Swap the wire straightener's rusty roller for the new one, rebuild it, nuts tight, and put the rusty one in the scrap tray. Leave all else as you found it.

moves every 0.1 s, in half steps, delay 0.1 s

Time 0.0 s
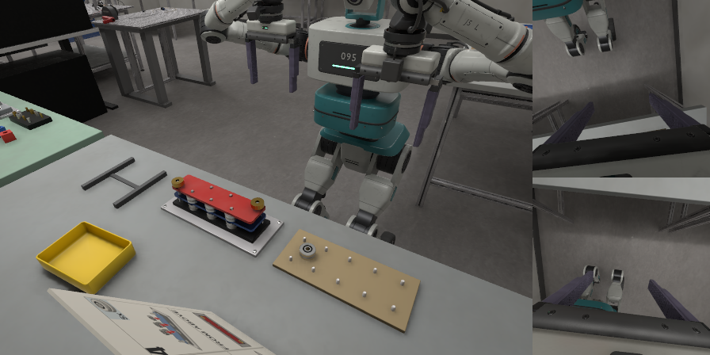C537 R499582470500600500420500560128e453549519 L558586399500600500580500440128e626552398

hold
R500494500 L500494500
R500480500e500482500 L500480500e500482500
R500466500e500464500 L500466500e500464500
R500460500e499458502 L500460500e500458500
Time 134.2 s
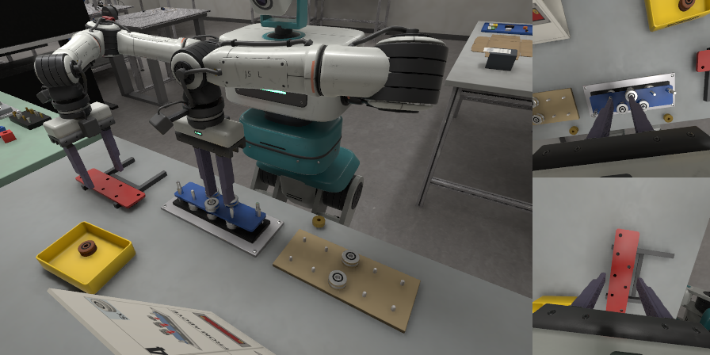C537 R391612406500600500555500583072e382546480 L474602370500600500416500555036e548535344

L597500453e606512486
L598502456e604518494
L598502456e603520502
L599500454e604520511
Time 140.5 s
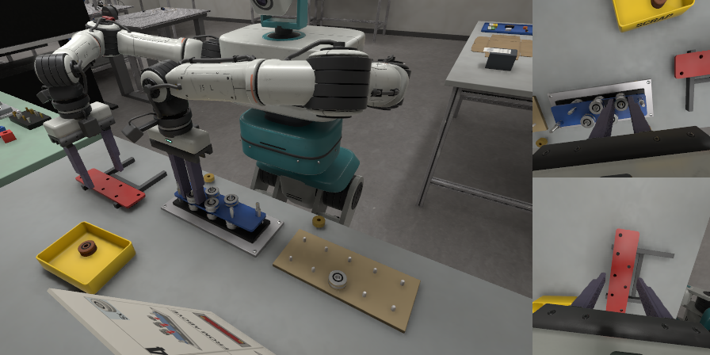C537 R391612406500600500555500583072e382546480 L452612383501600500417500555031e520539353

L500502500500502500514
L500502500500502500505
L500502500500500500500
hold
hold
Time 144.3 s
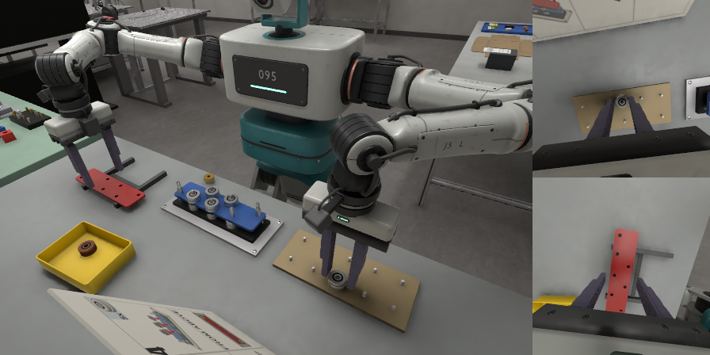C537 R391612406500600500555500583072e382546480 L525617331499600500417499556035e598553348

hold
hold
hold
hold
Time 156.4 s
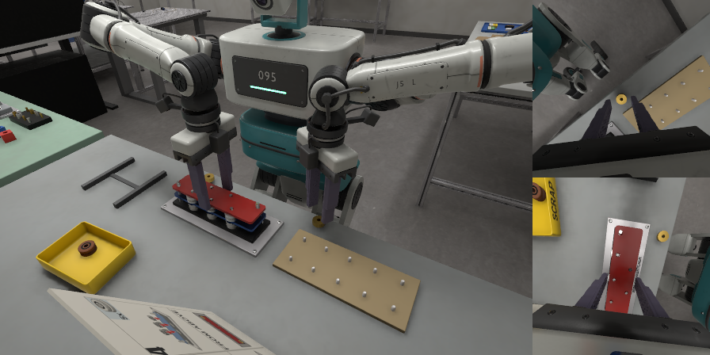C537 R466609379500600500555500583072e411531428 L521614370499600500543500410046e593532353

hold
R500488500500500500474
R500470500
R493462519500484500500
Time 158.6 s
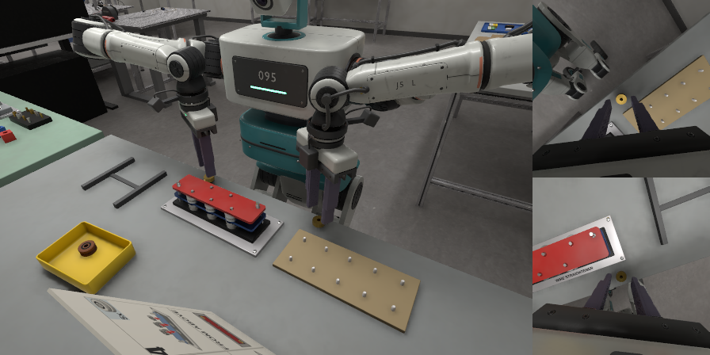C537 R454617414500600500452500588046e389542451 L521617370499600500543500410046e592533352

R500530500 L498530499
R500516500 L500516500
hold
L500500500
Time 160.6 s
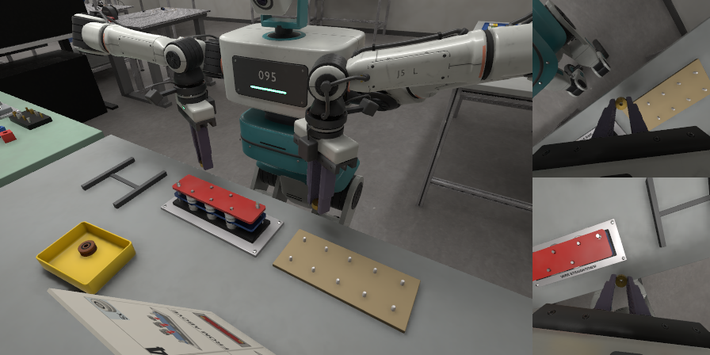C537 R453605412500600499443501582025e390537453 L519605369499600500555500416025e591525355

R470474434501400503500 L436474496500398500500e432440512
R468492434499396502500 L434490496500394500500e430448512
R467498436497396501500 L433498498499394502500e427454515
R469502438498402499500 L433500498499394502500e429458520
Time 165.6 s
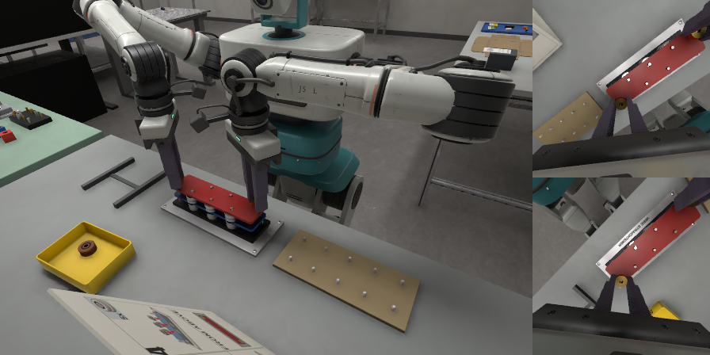C537 R442606389500600500490500401025e403518450 L489606368501600500471501596025e557544340

hold
L500502500
R500502500500500500500 L500500500502500501500
hold
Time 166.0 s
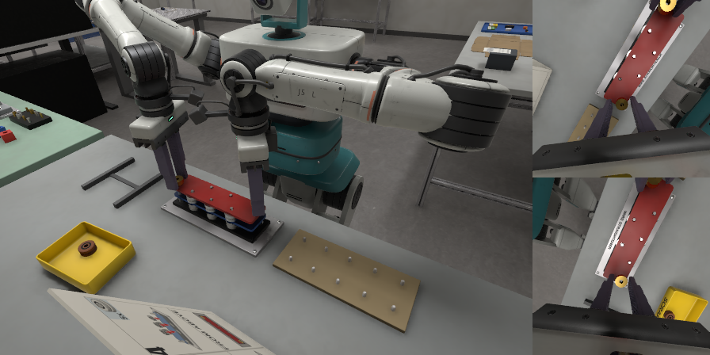C537 R442606389500600500472500404042e403518450 L489606368501600500488501599042e558545340

R500500500500492500500 L500500500500492500500e501490503
R500500500500454500500 L499500502500454500500e501484504
R500500500500414500500 L499500502500416500500
R501500498500396500500 L500500500500396500500
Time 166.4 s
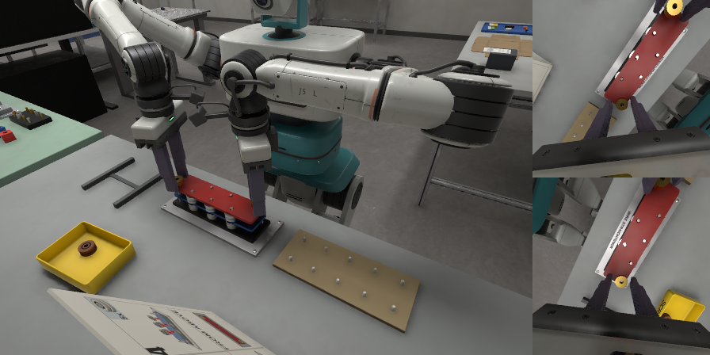C537 R442606389500600500486500401042e402519449 L489606368500600500474500597042e558544340

R500500500500392500500 L500500500500392500500e504480506
R500500500500392500500 L500500500501392498500
R500500500500394500500e488522498 L500498500501394498500
R500500500500394500500 L500500500500394500500e504478508
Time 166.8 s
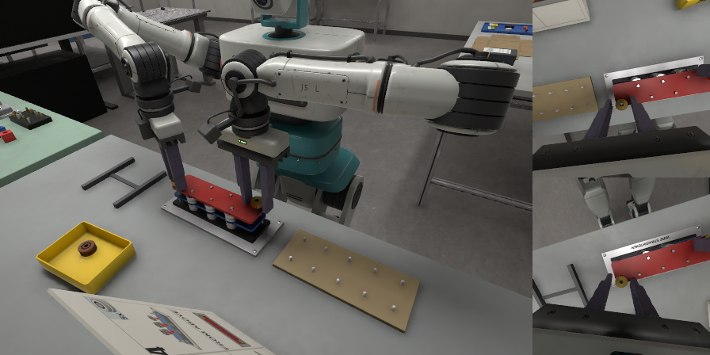C537 R443606389500600500569500427042e398526448 L489606368500600501408500540042e559539341

R500498500500392500500 L502500501498392499500
R500500500500392500500 L500500500498392499500
R500502500501394498500 L500500500501394498500e501478509
R500500500501394498500 L500500500502394501500
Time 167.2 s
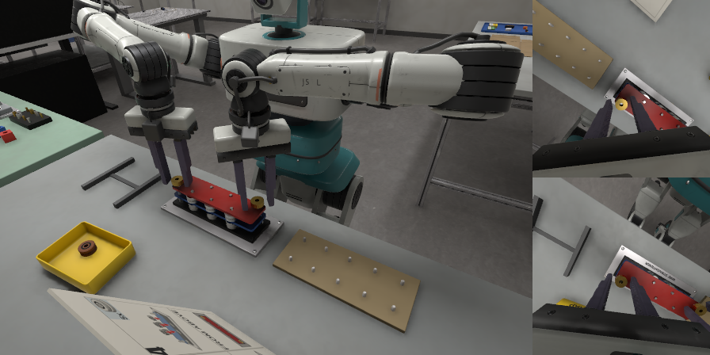C537 R442606389499600500600501500042e395532447 L489606368500600500408500462042e560535343

R500498500500392500500e492518497 L500498500500392500500
R500500500500392500500 L500500500500392500500
R500500500500392500500 L498500499501392498500e500472513
R498500499500394500500 L500500500501392498500
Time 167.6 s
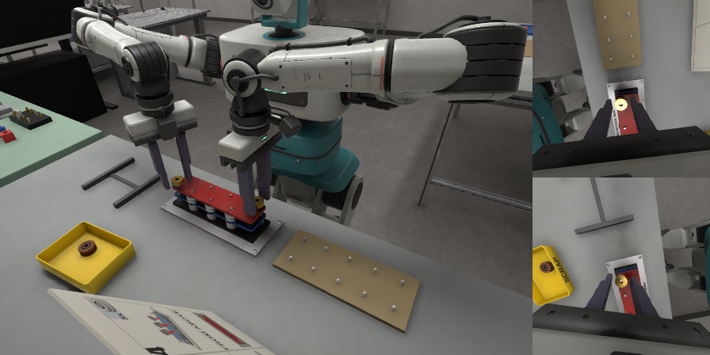C537 R443606389500600500576500565042e394535446 L489606368499600500455500411042e560531345

R500500500500394500500e495516496 L500498500500394500500
R500500500500392500500 L502500501500394500500
R501500498500392500500 L500500500500392500500e498472516
R500502500500394500500 L498500499501392498500
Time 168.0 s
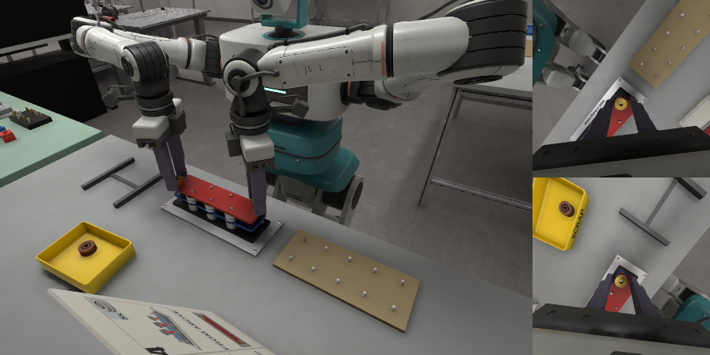C537 R442606389500600500495500600042e392540445 L489606368499600500543500410042e560524348

R502500501500394500500e497514497 L500498500500394500500e495470520
R500500500500392500500 L500500500500394500500
R500500500500392500500 L500500500500392500500e496470522
R500500500500392500500 L500500500500392500500
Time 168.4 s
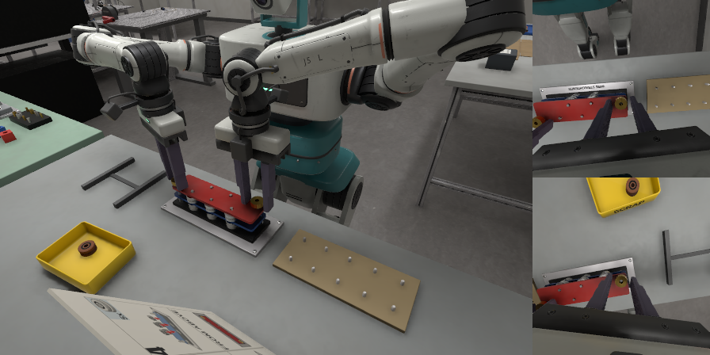C537 R442606389500600500424500565042e392544445 L489606368500600499595500469042e559517353

R500500500499392502500e499510496 L500498500500394500500e495468526
R500500500499392502500 L500500500500394500500
R500500500500400500500 L500500500500400500500e492468529
R500500500500438500500 L500500500500438500500
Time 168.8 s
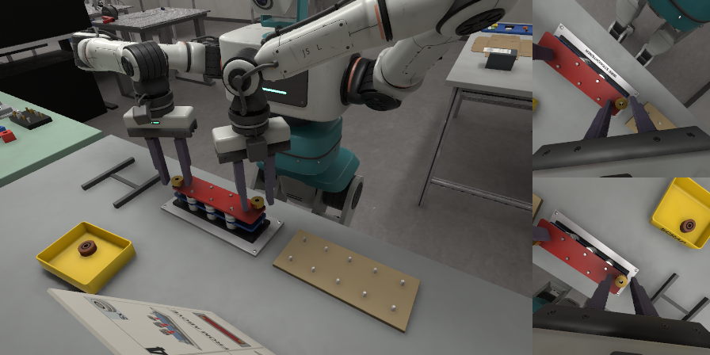C537 R442606389500600499400500500042e391546444 L489606368500600499592500538042e558512357

L500500500500478500500
hold
R500500500500500500460 L500500500500500500460
R500500500500500500460 L500500500500500500460
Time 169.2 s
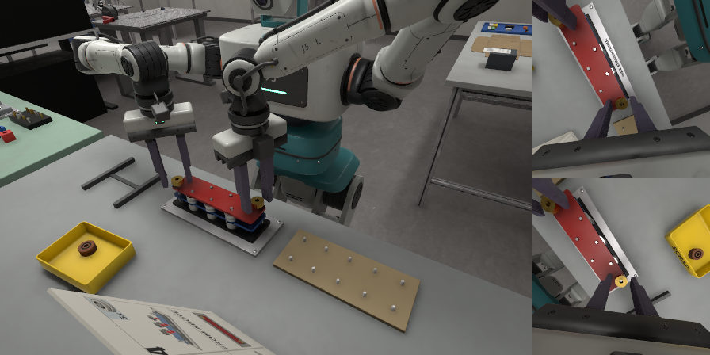C537 R442606389500600499404500473042e391548444 L489606368500600499578500563042e557510360

R500500500500500500460 L500500500500502500460
hold
R500500500500500500460 L500500500500500500468
hold
hold
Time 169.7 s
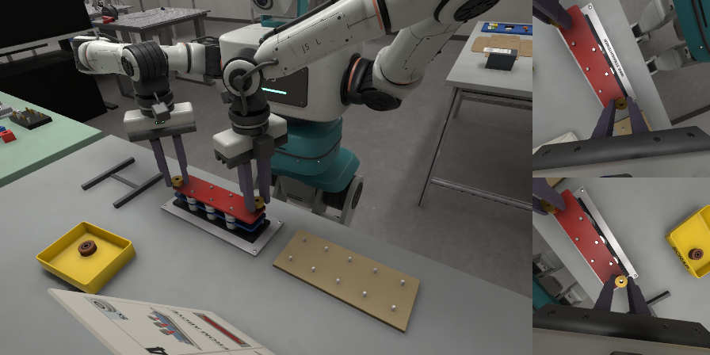C537 R442606389500600499404500473026e391548444 L489606368501600499578500562026e557510359

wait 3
R500500500500546500500 L498500499500546500500
R500500500500590500500 L498500499500590500500e509528474
R500502500500606500500e503480503 L498500499501606503500
R500502500500608500500 L498500499502608501500
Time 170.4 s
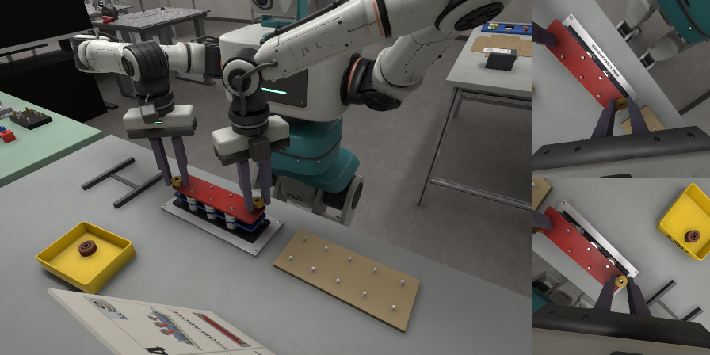C537 R442606389500600499401500515026e392545444 L489606368500600499597500524026e559514355

R500502500501608498500 L498500499500608500500e507532475
R500502500501606498500 L500500500499608502500
R500502500500606500500e505482504 L500500500501608503500e507528481
R500502500500608500500 L500500500502606501500
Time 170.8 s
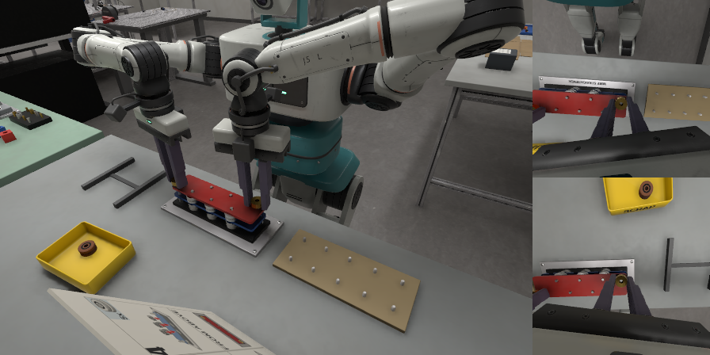C537 R442606389500600500443500582026e392542445 L489606368500600499584500446026e560521350

R500502500500608500500 L500500500500606500500
R500502500500608500500e504480506 L500500500500608500500e503528484
R500502500500608500500 L500500500502608501500
R500502500500608500500 L500500500502608501500e502524488
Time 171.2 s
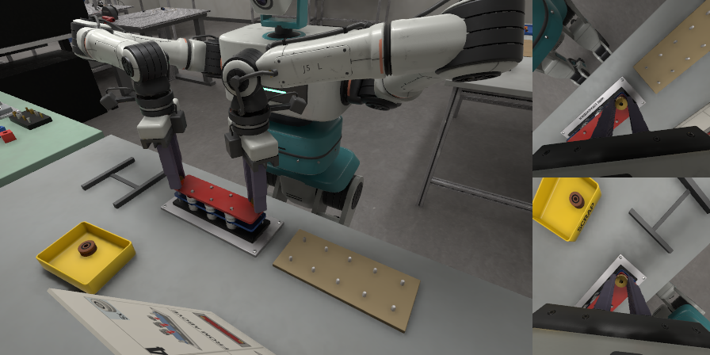C537 R442606389500600500521500598026e393538446 L489606368500600500519500402026e560528346

R500502500500608500500 L501500498500608500500
R500502500500606500500 L501500498500606500500
R500502500500606500500e506476506 L501500498502606501500e500522489
R500502500500608500500 L501500498500608500500
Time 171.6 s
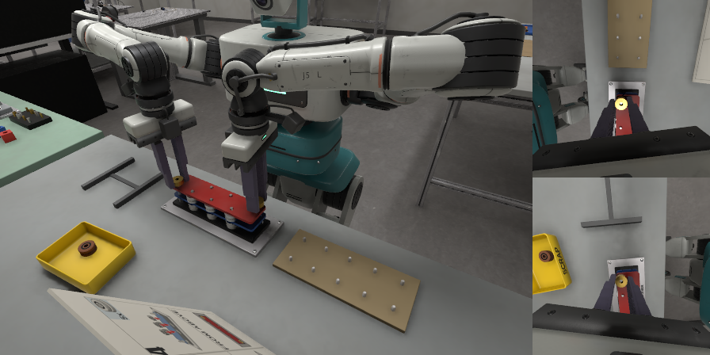C537 R442606389500600500585500553026e395534447 L489606368500600500442500418026e560533344

R500502500500608500500 L501500498500608500500
R500502500500608500500 L501500498500608500500e498520493
R500502500500608500500 L501500498499606502500
R500502500500606500500e513472507 L501500498499606502500
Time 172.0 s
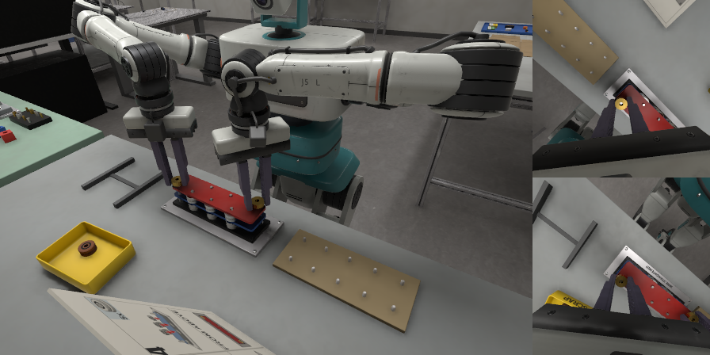C537 R442606389500600500599500484026e396530447 L489606368500600501403500476026e559536343

R500502500500606500500 L501500498500608500500
R500502500500608500500 L501500498500608500500e496516494
R500502500500608500500 L499500497499608502500
R500502500500608500500 L499500497499608502500e499516496
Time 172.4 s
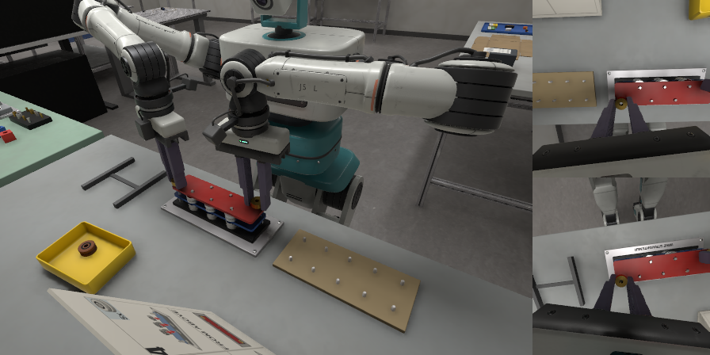C537 R442606389500600500548500412026e399523449 L489606368501600500421501562026e558542341

R500502500500608500500 L499500497502608501500
R500502500500600500516 L499500497502600501515
R500502500500562500500 L499500497499562502500e501506498
L499500497499522502500
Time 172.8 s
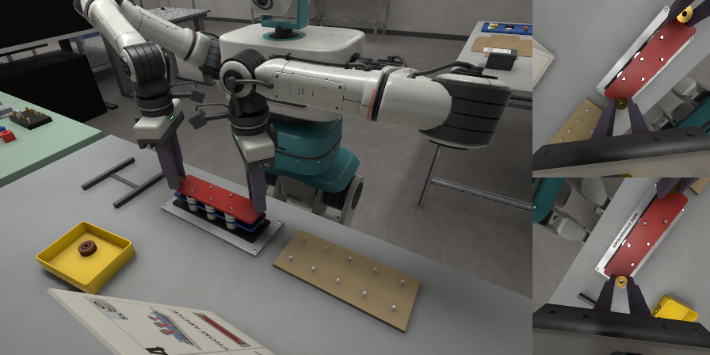C537 R442606389501600500481500402026e402520450 L489606368501600500479500598026e557545340

hold
R500500500500500500500
hold
R500498500500492500500 L499500502500492500500
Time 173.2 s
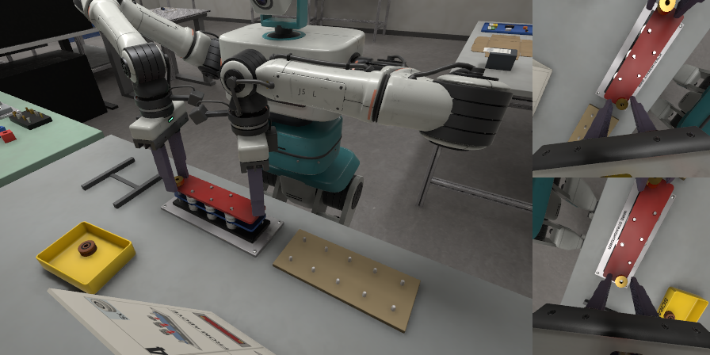C537 R442606389501600500472500404042e402519450 L489606368501600500489500599041e558545340

R501500498500454500500 L499500502500454500500
R501500498500414500500 L500500500500414500500
R498500499500396500500e486522497 L500500500500396500500e504482506
R498500499500394500500 L500500500500394500500
